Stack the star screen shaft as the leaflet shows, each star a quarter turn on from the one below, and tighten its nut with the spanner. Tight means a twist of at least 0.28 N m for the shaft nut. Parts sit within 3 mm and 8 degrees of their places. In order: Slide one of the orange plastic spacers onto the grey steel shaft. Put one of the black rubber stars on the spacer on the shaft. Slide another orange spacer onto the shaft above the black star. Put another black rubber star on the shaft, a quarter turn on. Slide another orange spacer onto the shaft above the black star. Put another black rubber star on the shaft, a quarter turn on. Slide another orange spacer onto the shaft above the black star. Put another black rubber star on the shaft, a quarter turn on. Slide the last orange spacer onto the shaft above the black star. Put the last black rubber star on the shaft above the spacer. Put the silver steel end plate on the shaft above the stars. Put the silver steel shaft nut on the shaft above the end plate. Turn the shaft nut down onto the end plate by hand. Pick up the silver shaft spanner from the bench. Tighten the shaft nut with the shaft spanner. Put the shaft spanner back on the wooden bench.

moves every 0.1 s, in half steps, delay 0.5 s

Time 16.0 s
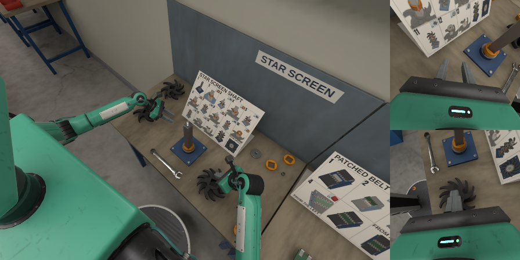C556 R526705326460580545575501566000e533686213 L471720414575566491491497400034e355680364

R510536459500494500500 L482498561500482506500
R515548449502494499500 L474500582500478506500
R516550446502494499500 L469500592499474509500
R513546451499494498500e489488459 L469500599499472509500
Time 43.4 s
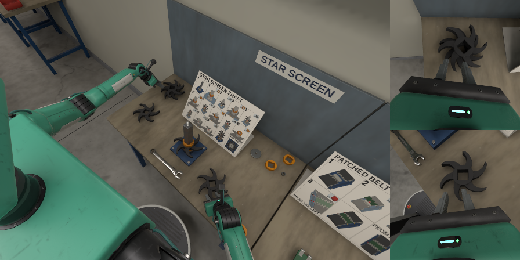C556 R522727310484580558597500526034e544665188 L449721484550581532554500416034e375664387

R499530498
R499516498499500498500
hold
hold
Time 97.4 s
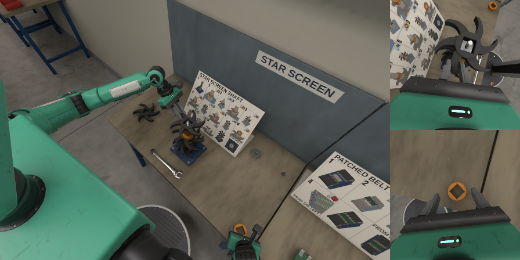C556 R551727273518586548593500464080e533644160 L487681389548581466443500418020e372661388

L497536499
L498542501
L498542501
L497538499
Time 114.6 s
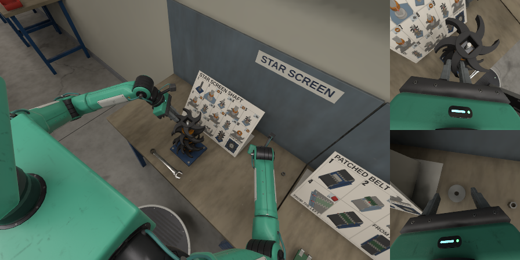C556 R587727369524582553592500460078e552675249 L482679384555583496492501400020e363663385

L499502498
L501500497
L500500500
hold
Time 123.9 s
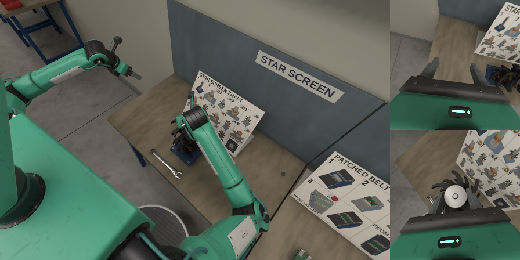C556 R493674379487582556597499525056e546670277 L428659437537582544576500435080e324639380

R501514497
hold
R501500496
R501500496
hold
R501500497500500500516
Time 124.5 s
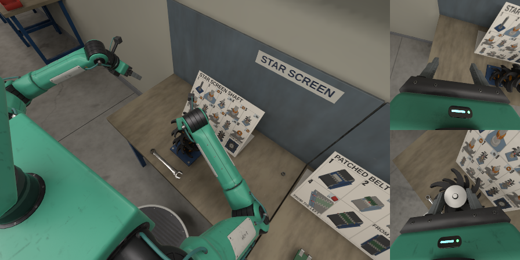C556 R493677379486582556597499525056e545671276 L428659437537582544576500435080e324639380

hold
hold
hold
hold
R499498496
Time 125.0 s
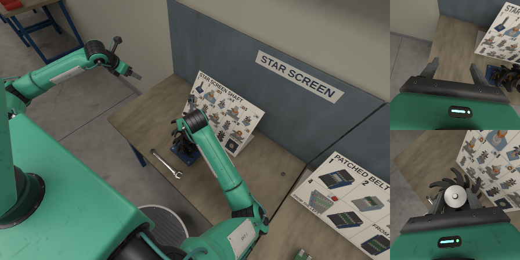C556 R493678379486581556597499525056e545672275 L428659437537582544576500435080e324639380

hold
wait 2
R504482486 L507508483500506500500
R508466474 L515520468500514500462
R527456462500506500500 L526532450500524500500
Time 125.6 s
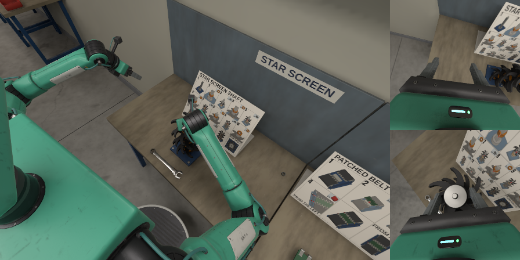C556 R493679379486581556597499525072e545672275 L428659437537582544576500435080e324639380

R548460453500512500470 L534542436501532502500
R574484457500520500500 L538550429501536502500
R596514464500528500500e524504437 L539552426500536500500
R602534471500532500500e515510432 L538554424500536500500
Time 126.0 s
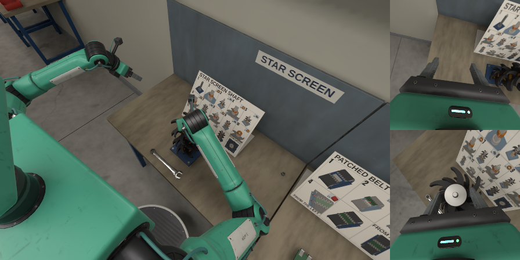C556 R494676378486581556597499525072e546672275 L429661435538582542574500433080e323639380

R601542473500532500500 L538552424500538500500
R600544471500532500500 L536552425500538500500
R598546472500530500500 L534552426500538500500
R598548470500532500500 L536554423500538500500
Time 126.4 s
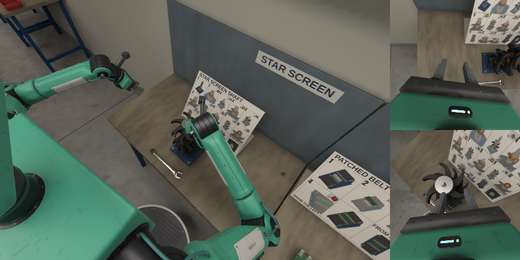C556 R506671369493581558599499514042e552669268 L436670422546582533557501418042e323642377

R598548472500532500500 L536552423501536502500
R598548472500532500500 L536552423500536500500
R598550470500532500500 L534552426500538500500
R596550471500532500500 L533554426499538503500
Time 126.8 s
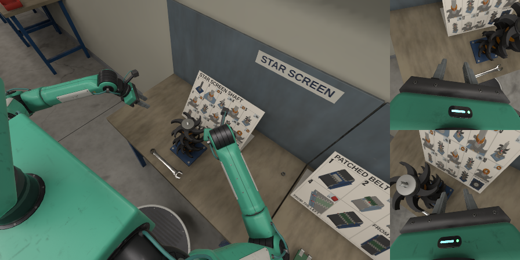C556 R528680364506582558600499491042e555671254 L444682407553582519532501405042e324647375

R596550471500532500500 L534554424499538503500
R598548470499532498500 L534554424500538500500
R593548469499530498500 L533552426500536500500
R594548471502530499500 L532552424500536500500
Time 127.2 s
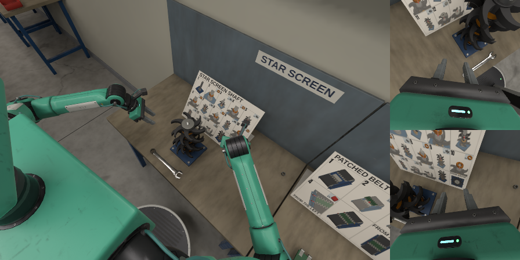C556 R549691359518582554595500468042e557671242 L452694391556583504506501400042e328655374

R596548471502532499500 L532552424500538500500
R595548469500532500500 L533552426498538501500
R594548471500532500500 L531552427499536503500
R592548472499532498500 L528548432501534502500
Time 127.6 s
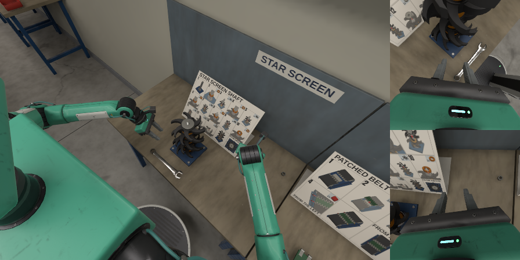C556 R570702353531582548585500447042e556672235 L459706375554583488477501403042e336662373

R593546469499532498500 L526544437500532500500
R587542471500530500500 L518532452500524500500
R580540474500526500500e506494523 L512522467500516500500
R559528481499520498500e516484518 L505510484500508500500
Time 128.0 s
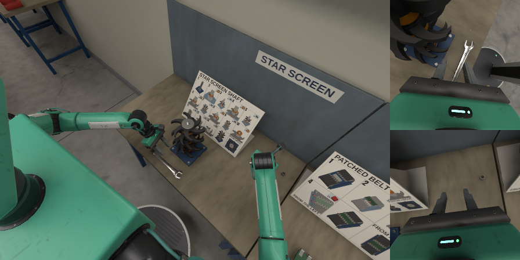C556 R590713347540582541570500429042e555673232 L467717360548583474452500412042e345670371

R537518486499514498500e515488514
R517506494e505496509
hold
hold
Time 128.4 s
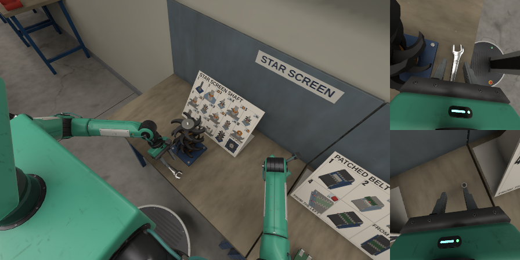C556 R610723341548582530553500415042e554674235 L472726348541584465435500424042e355675370

hold
hold
hold
hold
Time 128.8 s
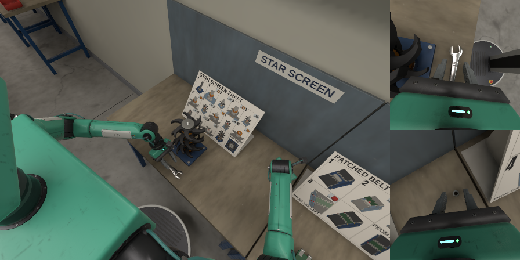C556 R617727339551582526545500411042e557672238 L473727347540584464433500426042e357677370

R496496501 L496500501
hold
hold
R497498499
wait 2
R505510503500502500500e506494511
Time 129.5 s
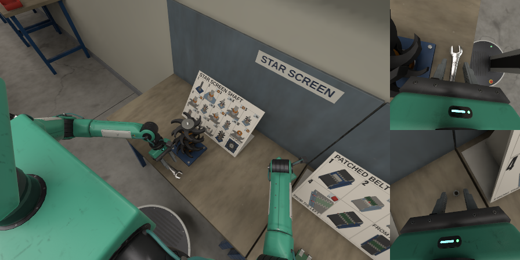C556 R617727340551582526545500411042e557672238 L472727347540584464433500426042e357676370

R512526504e511488520
R514536504502502499500e505492522 L498498501
R509542501
R503536501
R498528501
R497514499
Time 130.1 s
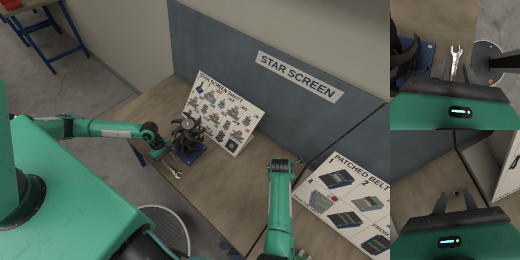C556 R618729340551582526545500411042e557671239 L472727347540584464433500426042e357676370

hold
R499500498
R499500498500500500460
R499500498500500500460
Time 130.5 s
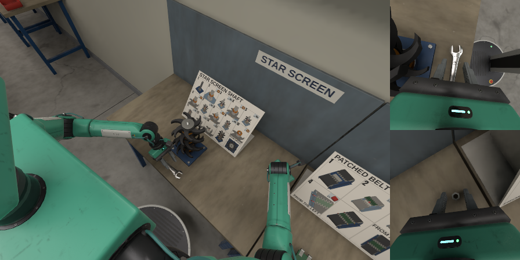C556 R620737341551582526544501410042e557671242 L472727347540584464433500426042e357676370

R499500498498500501460
R498500501498500501479
hold
hold
hold
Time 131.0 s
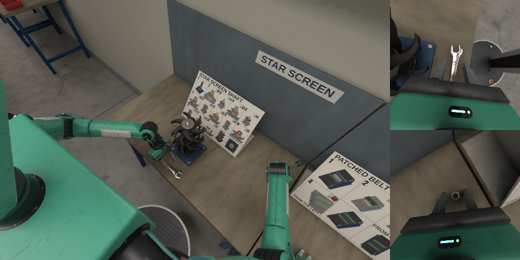C556 R619739341551582526544501410042e556672243 L472727347540584464433500426042e357676370

hold
R497480499
R492458501500496500500
R471438507502486499500
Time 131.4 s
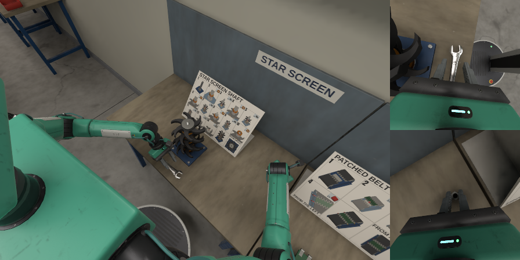C556 R619739341551582526544500410018e556671243 L472727347540584464433500426042e357676370

R444432516502474499500
R423436523500468500500
R411444529498464501500
R405450531500462500500
R406450529500462500500
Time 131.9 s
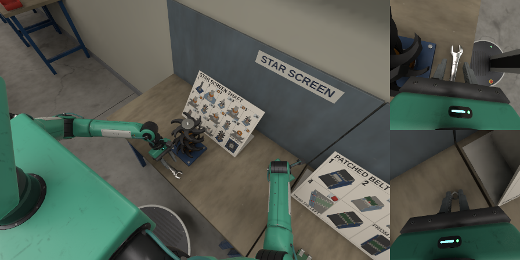C556 R618733341551582527546500411018e557671241 L472727347540584464433500426042e357676370

R402450530501460502500
R404450529501460502500
R404448529500462500500
R404448529500462500500
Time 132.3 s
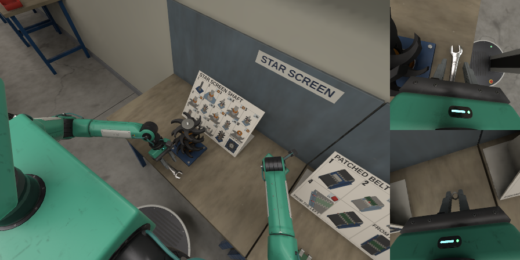C556 R602720346543582538566500425018e560668235 L472727347540584464433500426042e357676370

R404448529501462502500
R404448527501462502500
R403448525500460500500
R406448527500460500500
